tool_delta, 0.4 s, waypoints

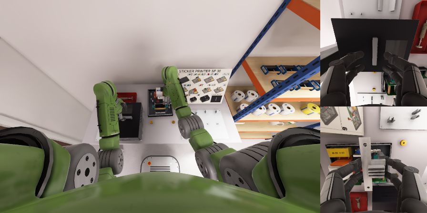R 56 678 455, 1 100 -1, 6 -1 -100, 47, tips 18 -31 146, 18 32 146, -18 32 146, -18 -32 146. L -251 640 309, 0 100 0, 0 0 100, 46, tips 18 31 147, 18 -31 147, -18 -31 146, -18 31 147. Base. Head 0 60. Camera 827, 0 87 50, 100 0 0

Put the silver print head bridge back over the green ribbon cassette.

R447497518500499500485t500525492i500464486m500465486r500536486 L500500500500500500501t500499500i500500499m500500500r500500500 B500500500
